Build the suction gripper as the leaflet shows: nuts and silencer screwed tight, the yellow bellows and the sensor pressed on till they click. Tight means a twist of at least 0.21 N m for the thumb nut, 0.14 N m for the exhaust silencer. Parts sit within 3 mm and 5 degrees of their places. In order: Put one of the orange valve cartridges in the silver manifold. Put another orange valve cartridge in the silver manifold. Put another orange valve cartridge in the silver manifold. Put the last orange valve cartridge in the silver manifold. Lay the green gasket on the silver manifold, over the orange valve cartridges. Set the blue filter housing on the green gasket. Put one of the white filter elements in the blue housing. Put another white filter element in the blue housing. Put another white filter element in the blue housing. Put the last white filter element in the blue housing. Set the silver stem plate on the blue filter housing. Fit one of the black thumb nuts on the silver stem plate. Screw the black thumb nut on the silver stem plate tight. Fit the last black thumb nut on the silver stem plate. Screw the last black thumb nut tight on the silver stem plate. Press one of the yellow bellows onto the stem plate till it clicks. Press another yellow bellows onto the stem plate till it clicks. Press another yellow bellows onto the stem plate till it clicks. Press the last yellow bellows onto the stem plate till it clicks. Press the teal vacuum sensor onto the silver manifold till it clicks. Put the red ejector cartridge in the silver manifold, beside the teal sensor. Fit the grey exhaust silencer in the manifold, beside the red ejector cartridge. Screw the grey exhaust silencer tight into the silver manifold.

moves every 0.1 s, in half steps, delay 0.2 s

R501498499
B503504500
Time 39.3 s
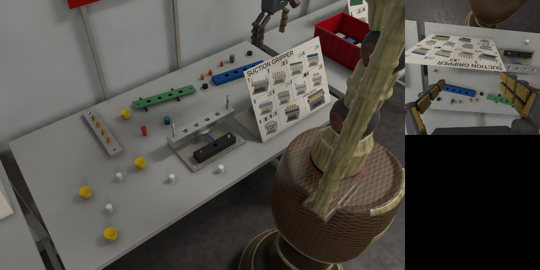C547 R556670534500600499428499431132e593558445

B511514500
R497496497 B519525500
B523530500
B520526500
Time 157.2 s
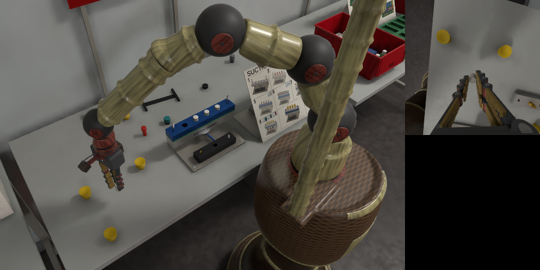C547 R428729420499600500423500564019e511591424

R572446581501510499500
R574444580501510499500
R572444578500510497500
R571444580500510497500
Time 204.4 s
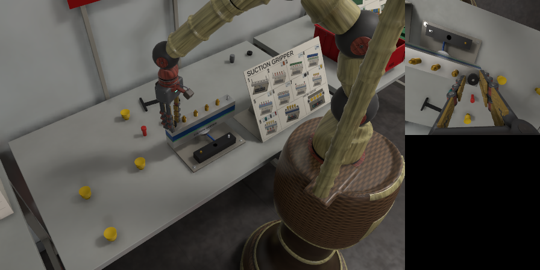C547 R468715471500600500463500407037e548579453

R501496501500384500500
R501498499500386500500
R501496499500386500500
R504496498500384500500
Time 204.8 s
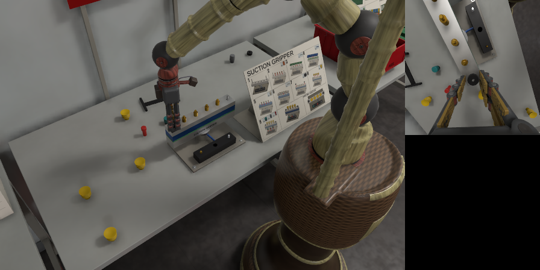C547 R468714471500600500543500410037e548579453

R503496500500384500500
R503498500500386500500
R503496500500386500500
R504496498500384500500
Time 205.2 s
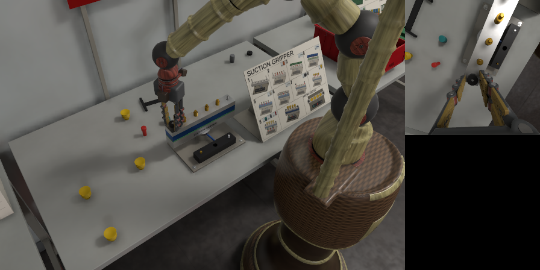C547 R467714471500600500595500470037e547579453

R504496498500384500500
R504496498500384500500
R503496500500386500500
R503496500500388500500
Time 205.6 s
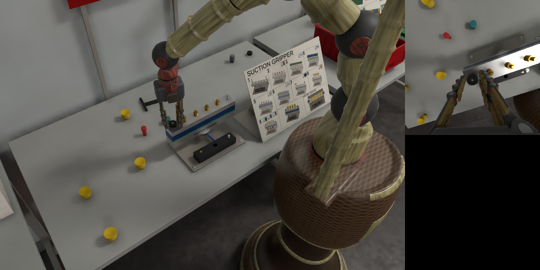C547 R468714471500600500587500550037e548579453

R503498500500422500500
R503496500500466500500
hold
R503496500
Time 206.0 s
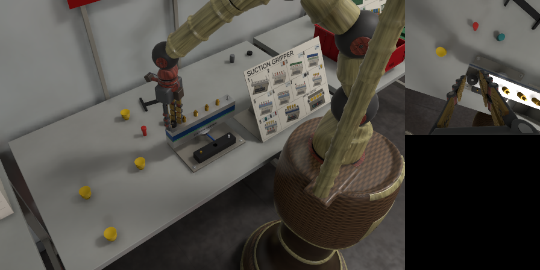C547 R468715471501600500548500588037e547579453

R503498500500500500487
hold
R503496500
hold
hold
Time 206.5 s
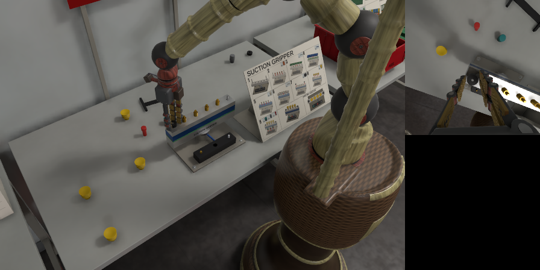C547 R467715471501600500547500588037e547579453

hold
hold
hold
R504496501499502501500
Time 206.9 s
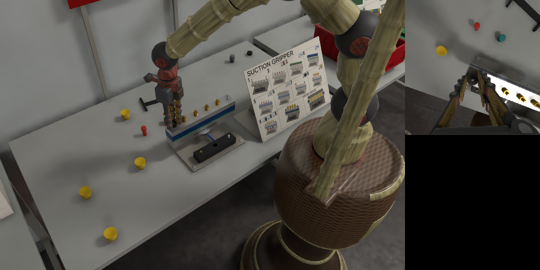C547 R467714471501600500547500588028e547579453

R504496501499536501500
R504496501500580500500
R504496501500608500500
R504496501500616500500
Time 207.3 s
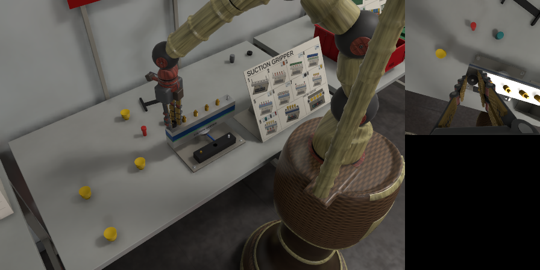C547 R467715471500600499569500573028e548579453

R504496501500616500500
R504496501500616500500
R504496501500616500500
R504496501500616500500
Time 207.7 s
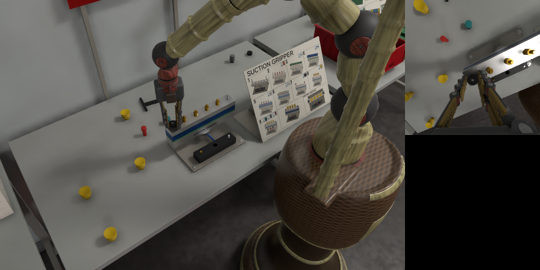C547 R467715471500600499600500500028e548579453

R504496501500616500500
R504496501500616500500
R504496501500616500500
R504496501500616500500
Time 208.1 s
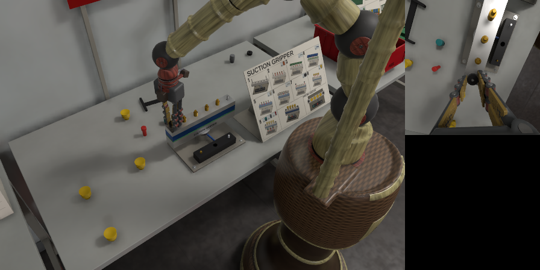C547 R467715471500600499568499426028e548579453

R504496501500616500500
R504496501500616500500
R504496501500616500500
R504496501500616500500
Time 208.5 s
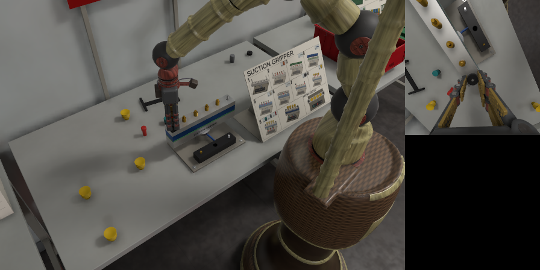C547 R468715471500600499492499400028e548579453

R504496501500616500500
R504496501500616500500
R504496501500616500500
R504496501500616500500
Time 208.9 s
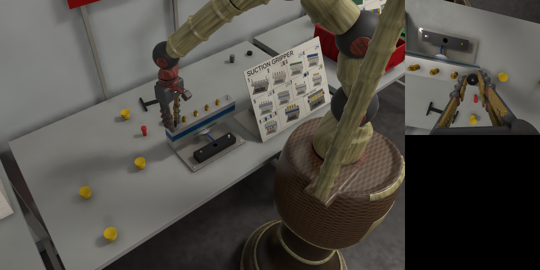C547 R468715471500600499421500438028e548579453

R503496500500616500500
R503496500500616500500
R503496500500616500500
R503496500501616499500
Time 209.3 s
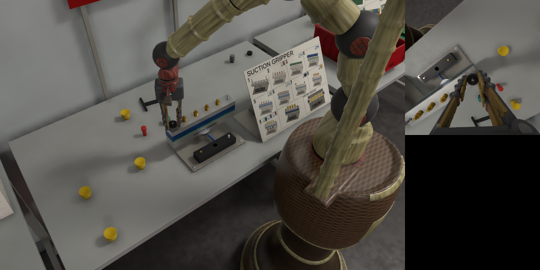C547 R468715471500600499401500516027e548579453

R503496500501616499500
R503496500500616500500
R504496501500614500500
R504496501500612500500
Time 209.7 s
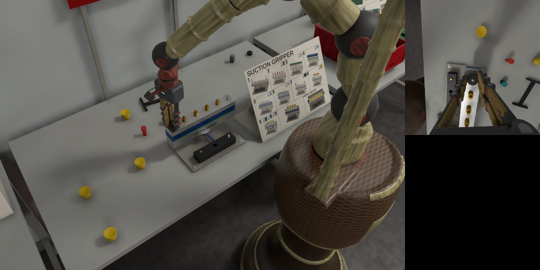C547 R468715471500600499445501583027e547579453

R504496501500578500500
R504496501500536500500
hold
hold
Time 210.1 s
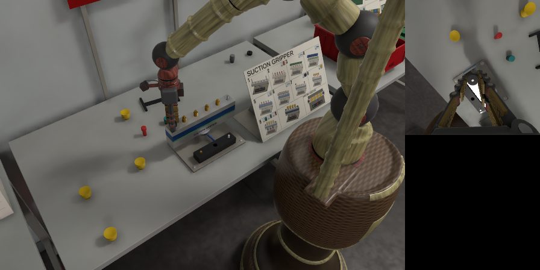C547 R468715471500600499497501600027e548579453

R503496500500500500500
hold
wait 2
R503496500500500500510
R503496500500500500509
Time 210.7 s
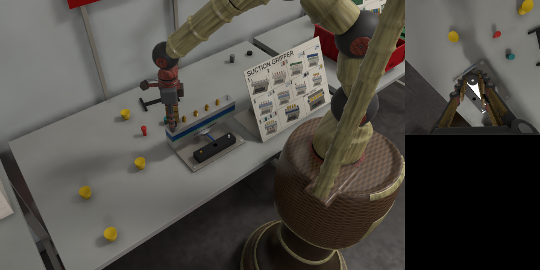C547 R468715471500600499498501600027e547579453

hold
hold
hold
hold
hold
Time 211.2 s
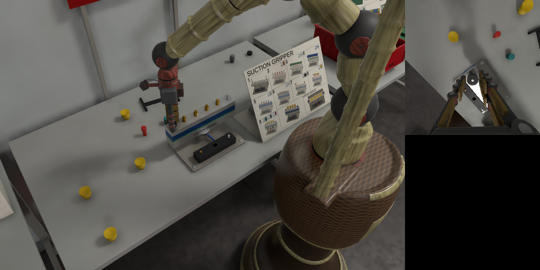C547 R468715471500600499498501600037e547579453

R504498501500470500500
R504498501500424500500
R504496501500394500500
R504496498500386500500
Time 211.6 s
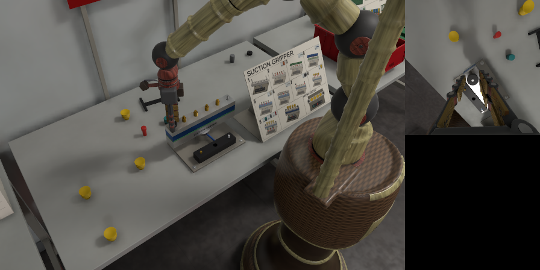C547 R468715471501600499484501599037e547579453

R504496498500384500500
R504496501500384500500
R503496503500386500500
R504496501500386500500
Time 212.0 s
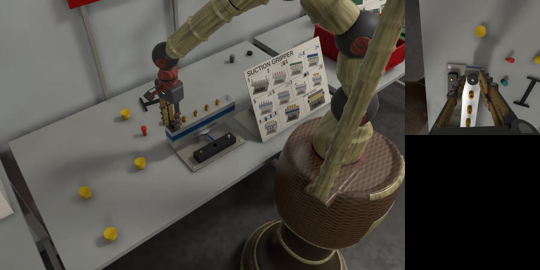C547 R468715471501600500417501556037e547579453

R503496500500384500500
R503496500500384500500
R503496500500386500500
R504496501499386499500
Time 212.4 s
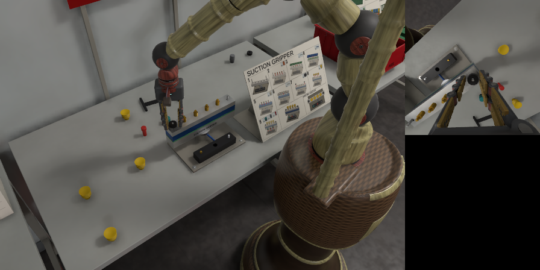C547 R468715471500600500403500477037e548579453

R503496503499384499500
R501498501500384500500
R501498499499386501500
R501496499500386500500
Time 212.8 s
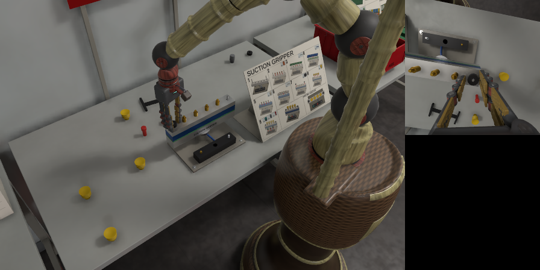C547 R468715471501600500451500413037e547579453

R503496500500384500500
R503496500500384500500
R503496500500386500500
R503496500500386500500
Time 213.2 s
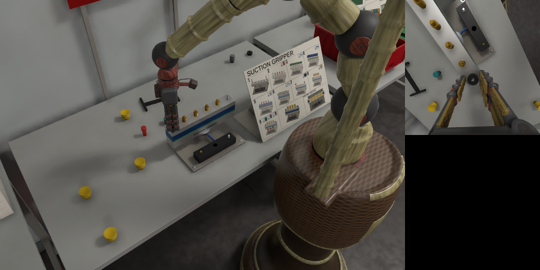C547 R468715471501600500530499405037e547579453

R503496500500384500500
R503496500500384500500
R503496500500386500500
R504498498500386500500
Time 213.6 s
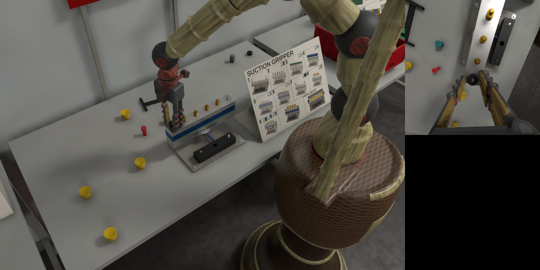C547 R468715471501600500590499457037e547579453

R504498498500384500500
R503496500500384500500
R503496500500386500500
R503496500500386500500
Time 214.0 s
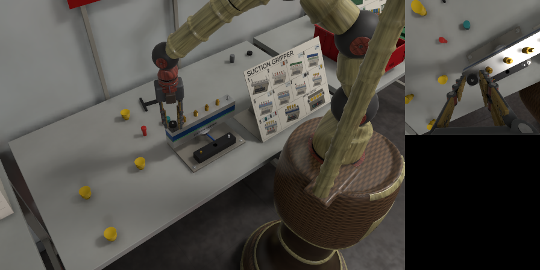C547 R468715471501600500593499537037e547579453

R504496498500414500500
R503496500499458501500
hold
R504496501500498500500
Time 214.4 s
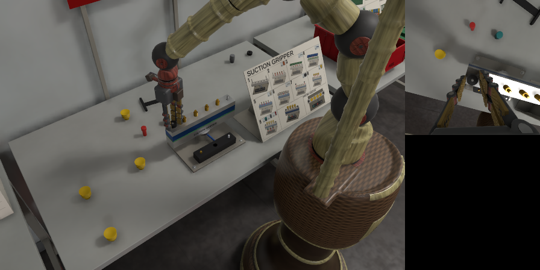C547 R468715471500600500549500587037e547579453

hold
R503496497500500500487
hold
hold
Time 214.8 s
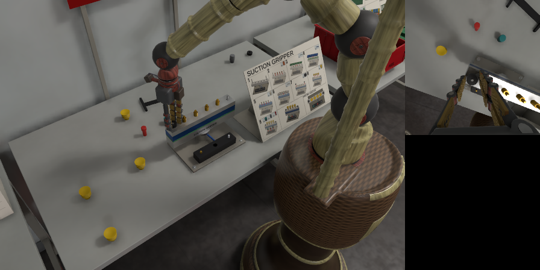C547 R468715471500600500547500588037e547579453

hold
hold
hold
hold
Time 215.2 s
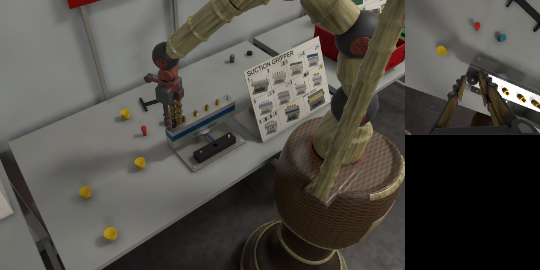C547 R468715470500600500547500588028e547579453

R504496501500530500500
R503496503500574500500
R503496503500604500500
R503496503500614500500
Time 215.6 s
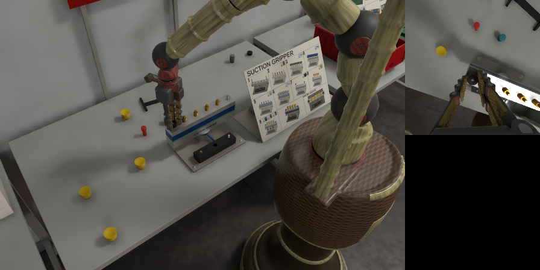C547 R468715470500600500559500581027e547579453

R503496503500616500500
R503496503500616500500
R504496501500616500500
R504496501501616501500
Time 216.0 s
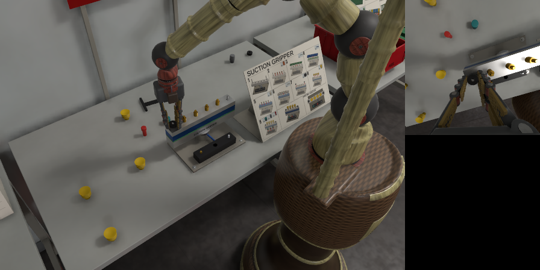C547 R467715471500600499599500514027e547579453

R504496501500618500500
R504496501500618500500
R504496501500616500500
R504496501501616499500
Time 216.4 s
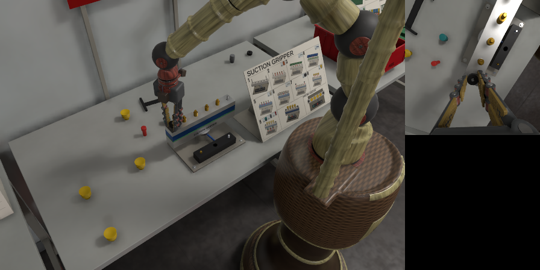C547 R467715471500600499577499436027e547579453

R504496501501616499500
R504496501500616500500
R506496500501616501500
R506496500501616501500
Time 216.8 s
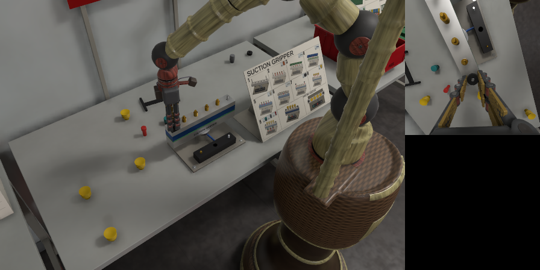C547 R467715471501600499506499400027e547579453

R506496500500616500500
R506496500500614500500
R506496500500614500500
R506496500500616500500
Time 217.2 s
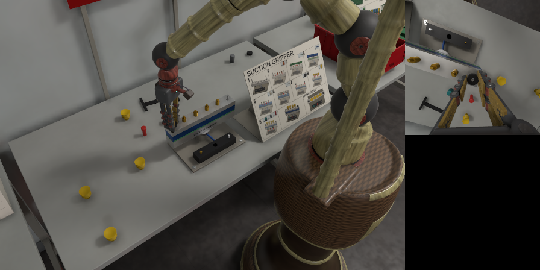C547 R468715471500600500430500428027e547579453

R504496498500616500500
R504496498500616500500
R504496498500616500500
R503496500500616500500
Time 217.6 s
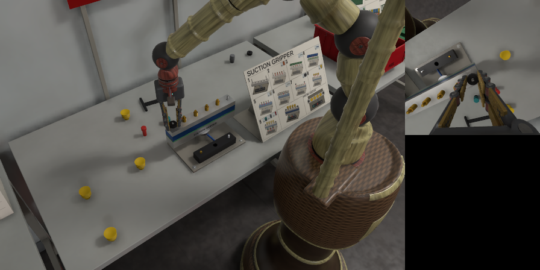C547 R468715471501600499400501502027e547579453

R503496500500614500500
R503496500501614501500
R503496500501616501500
R503496500500616500500
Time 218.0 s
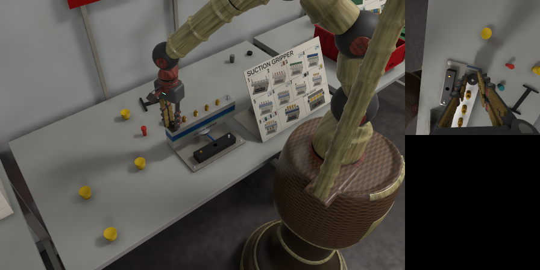C547 R468715471500600499433501575027e547579453

R503496500500586500500
R503496500500542500500
hold
hold
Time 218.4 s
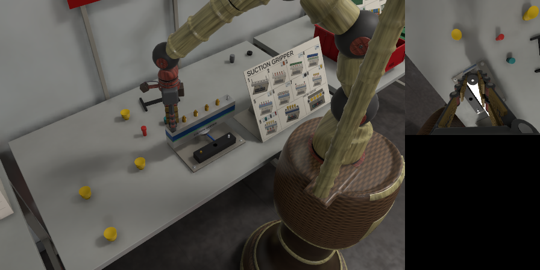C547 R468715471500600499496501600027e547579453

R503496500500500500510
R503496500500500500509
hold
hold
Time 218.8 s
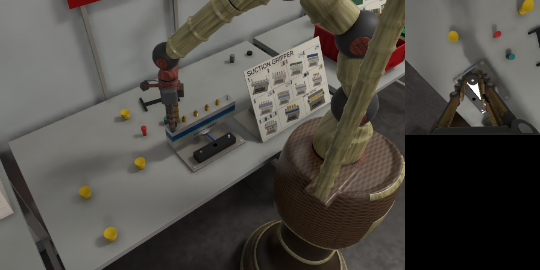C547 R468715471500600499498501600028e547579453

hold
hold
hold
R504498501500472500500
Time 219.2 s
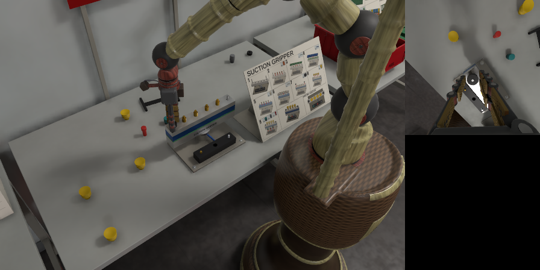C547 R468715471500600499497501600037e547579453

R504498501500426500500
R504496501500394500500
R503496500500384500500
R503496500500384500500
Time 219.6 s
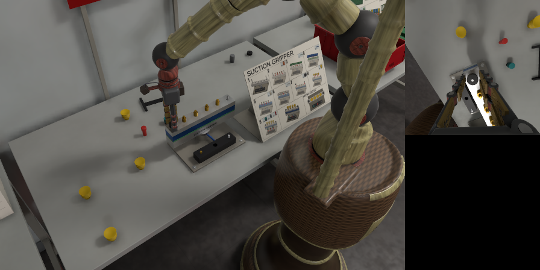C547 R468715471501600499456501590036e547579453

R503496500500384500500
R504496501500384500500
R504496501500384500500
R504496501500384500500
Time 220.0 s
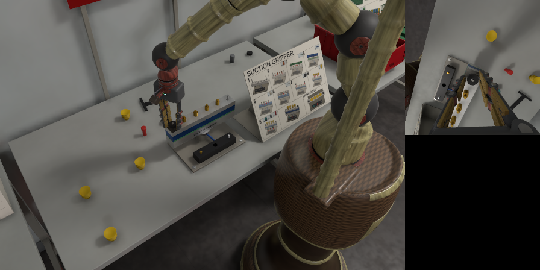C547 R468715471501600500404501528037e547579453

R503496500500384500500
R503496500499384499500
R503496500499384499500
R501496501500384500500
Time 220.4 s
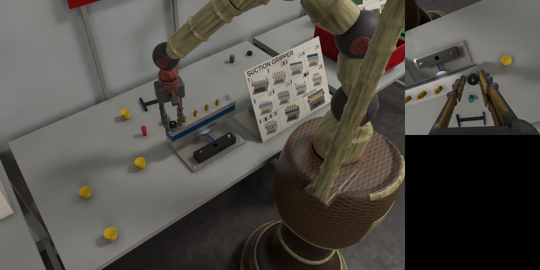C547 R468715471501600500415500448037e547579453

R501498501499384501500
R503498500500384500500
R503496500500384500500
R503496500500384500500
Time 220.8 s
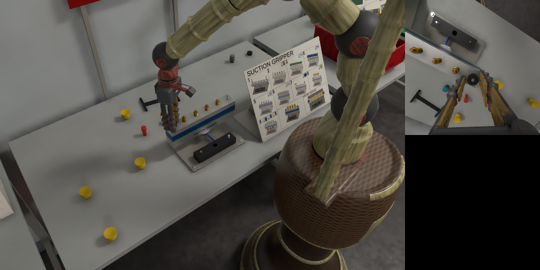C547 R468715471500600500481500402037e547579453

R503496500500384500500
R503496500500384500500
R501496499500384500500
R501496499500384500500
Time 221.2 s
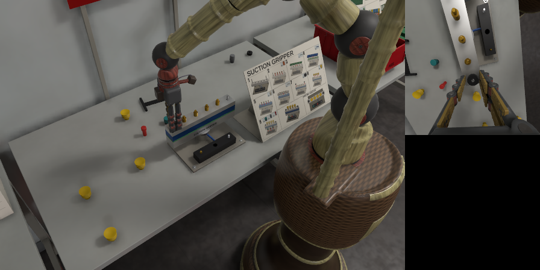C547 R468715471501600500560499420037e547579453

R503496500500384500500
R503496500500384500500
R503496500500384500500
R504498498500382500500
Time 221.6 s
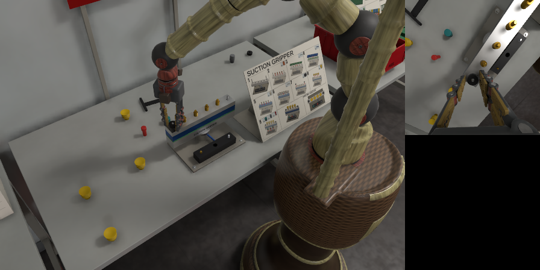C547 R467715471501600500599499490036e547579453

R504496498500384500500
R504496498500412500500
R503496500499458501500
hold
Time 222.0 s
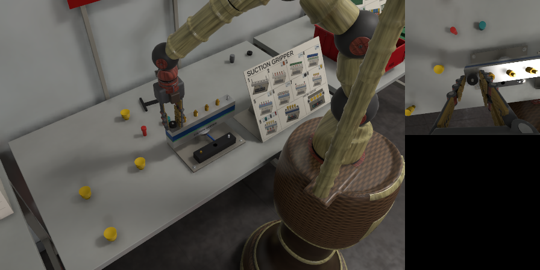C547 R468715471501600500579500562036e547579453

R504496501500500500500
R503496500
R503496500500500500482
hold
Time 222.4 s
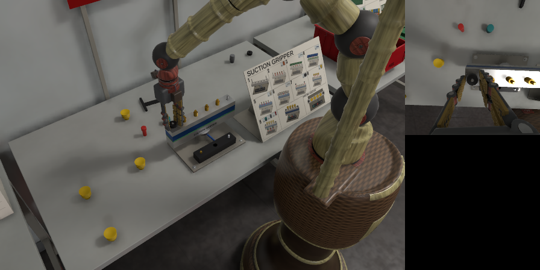C547 R468715471500600500576500565037e547579453

hold
hold
hold
hold
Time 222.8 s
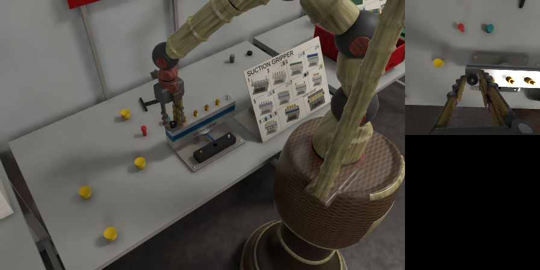C547 R468715471500600500576500565031e547579453

hold
hold
hold
R504496501500528500500
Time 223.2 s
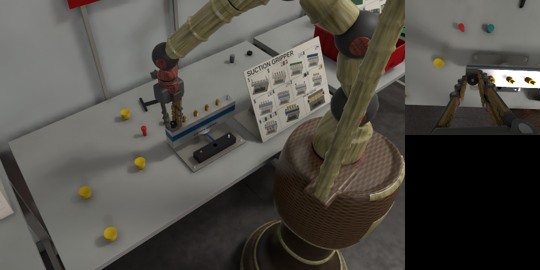C547 R467715471500600500576500565027e547579453

R504496501500572500500
R504496501500602500500
R504496501500612500500
R504496501500612500500
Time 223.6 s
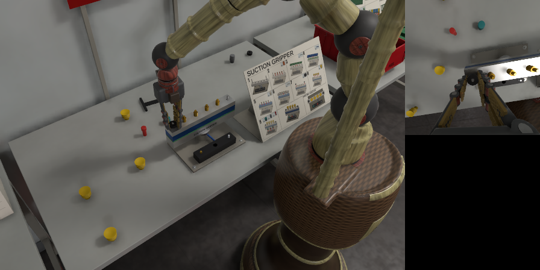C547 R467715471500600499596500529027e547579453

R504496501500614500500
R504496501500614500500
R504496501500614500500
R504496501500612500500
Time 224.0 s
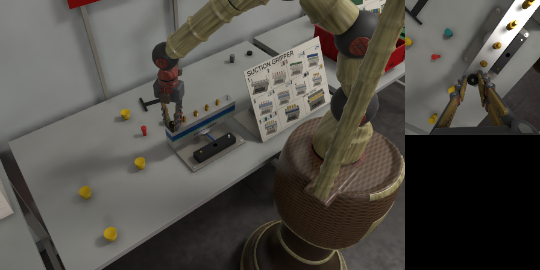C547 R467715471500600499588499452027e547579453

R504496501500612500500
R504496501500614500500
R504496501500614500500
R504496501500612500500
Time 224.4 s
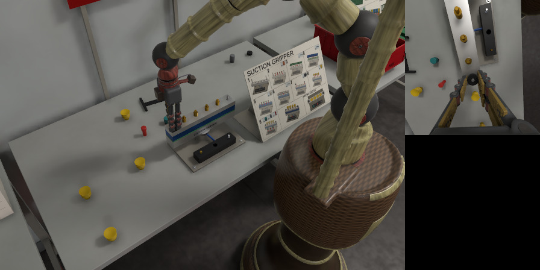C547 R468715471500600499526499404027e547579453

R504496501500612500500
R504496501500614500500
R504496501500614500500
R504496501500614500500
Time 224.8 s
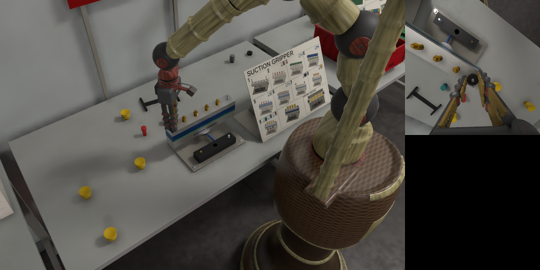C547 R468715471500600499449499414027e547579453

R503496500500612500500
R503496500501612499500
R503496500501612499500
R503496500500598500500
